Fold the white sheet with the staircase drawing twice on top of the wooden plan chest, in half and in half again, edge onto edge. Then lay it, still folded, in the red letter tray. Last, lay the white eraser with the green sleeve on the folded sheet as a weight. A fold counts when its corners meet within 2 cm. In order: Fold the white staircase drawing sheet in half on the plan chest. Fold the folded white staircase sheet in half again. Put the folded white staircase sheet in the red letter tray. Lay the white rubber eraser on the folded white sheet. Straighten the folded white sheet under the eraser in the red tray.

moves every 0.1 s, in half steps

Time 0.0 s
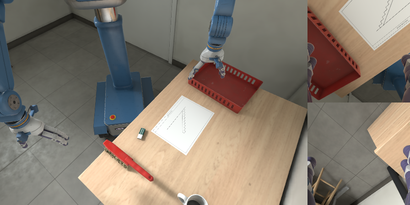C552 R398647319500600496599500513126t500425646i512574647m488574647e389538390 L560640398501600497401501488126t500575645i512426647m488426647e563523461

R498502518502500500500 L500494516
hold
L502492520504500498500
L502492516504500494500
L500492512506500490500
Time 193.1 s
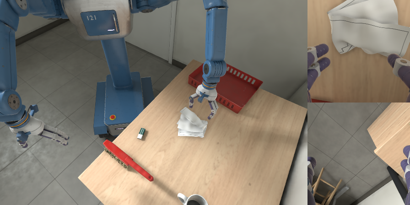C552 R398647320500600498599500513126t500425646i512574647m488574647e388551398 L556675373494598482420506559088t500553645i512448646m488448647e550556441

L498508506518470490500
L498510506518468492500
L498512504516468492500
L496516502516470494500
L494520500518470496500
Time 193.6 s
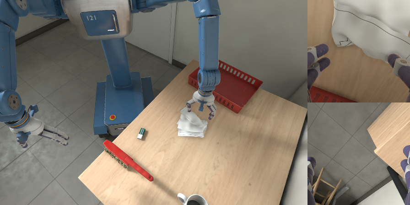C552 R398647320500600498599500513126t500425646i512574647m488574647e388551398 L556679373504600498406505535088t500553645i512448646m488448647e540557429

L490524498516470496500
L488526496516470496500
L486526496512474496500
L484522496508478496500
L490510500504488496500
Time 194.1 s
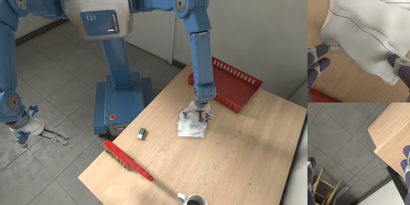C552 R398648320500600498599500513126t500425646i512574647m488574647e388551398 L552686370506599512401505512088t500553645i512448646m488448647e531565418

L498502506
hold
hold
hold
hold
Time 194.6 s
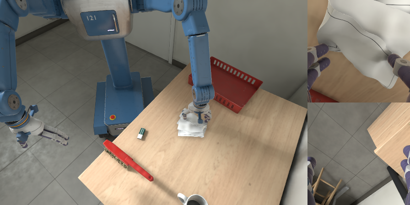C552 R398648320500600498599500513126t500425646i512574647m488574647e388551398 L552687370507599512401505510088t500553645i512448646m488448647e531566418

L502500504502496514500
L502504502504494528500
L502510502505494534500
L500512504503494532500
L490508506500492520500
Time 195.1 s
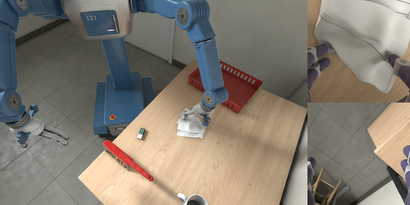C552 R398648320500600498599500513126t500425646i512574647m488574647e388551398 L551689370484598515402483506088t500553645i512448646m488448647e535574418

L478500510500488508500
L466496515502482502500i500501500
L460498517504478500500
L454498517504474500500
L448498517504470500500
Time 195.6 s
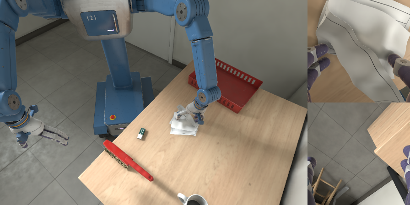C552 R398648320500600498599500513126t500425646i512574647m488574647e388551398 L540689372478597513403480486088t500553645i512448646m488448647e534571418

L444498519506468500500i500501501
L442498519506468502500
L442500521504466502500
L442498521504466502500i500502500
L442500521504466504500
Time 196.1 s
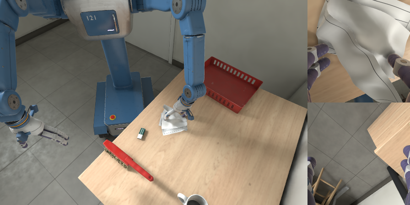C552 R398648320500600498599500513126t500425646i512574647m488574647e388551398 L526689375474596511411481460088t500553645i512448647m488448647e529565417

L444500519504466506500
L450500521504468504500
L454500521504470504500
L458500519504474504500
L464500515502476504500
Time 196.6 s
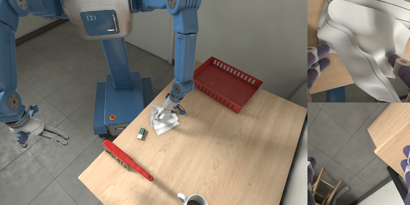C552 R398648320500600498599500513126t500425646i512574647m488574647e388551398 L511689380469595506428481434087t500553645i512449646m488448647e525560417

L470500512502480504500i500499500
L476500512500484504500
L486500508500492504500i500499501
hold
hold
hold
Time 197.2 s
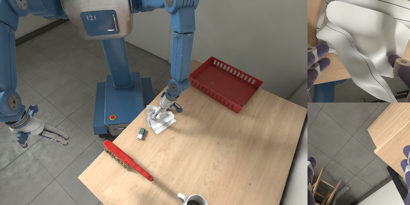C552 R398648320500600498599500513126t500425646i512574647m488574647e388551398 L507689381467594504435480427088t500553645i512448647m488448647e523559416

hold
R500494506 L502496504
R500482506e504532478 L502486504e492512484
R500466506e504516476 L502470504e490496484
R498452504e504504476 L502454504i500500499e490480484
R498444506e502502478 L500444504e490472488
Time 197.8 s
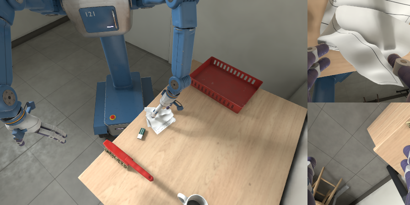C552 R398641320500600498599500513126t500425646i512574647m488574647e388545398 L507683381467594504435480427088t500553645i512448647m488448647e524553416

R498446506e502502478 L500444502e488474488
R500452506e504506478 L502452502e488478486
R500458506e504508476 L502458502e488484482
R500460506e504510474 L502460504e488484482
R500458506e504510474 L500458504e486484482
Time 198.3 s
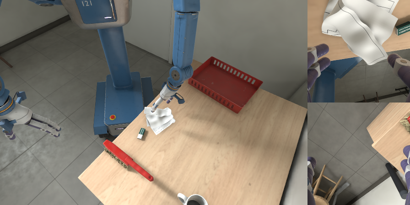C552 R398629320500600498599500513126t500425646i512574647m488574647e387533399 L507671381466594504434479427088t500553645i512448646m488448647e524541417

R498458506e504510474 L500458504e486484482
R498466506e504514472 L502468504e486492478
L502482504
R500496506
hold
